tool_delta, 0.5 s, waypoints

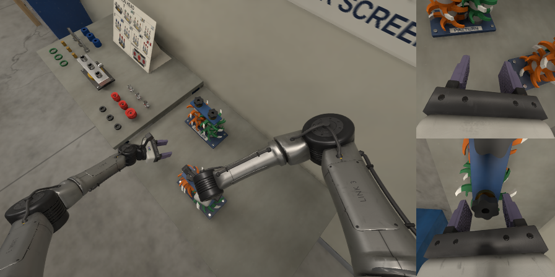R -1 693 84, 0 100 0, 52 0 86, 58. L -198 793 301, 83 45 34, 38 -1 -93, 55. Base. Head 0 66. Camera 918, 0 91 41, 100 0 0

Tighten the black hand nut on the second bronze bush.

R499499500500500500476 L500501500500500500501 B500500500 E500500
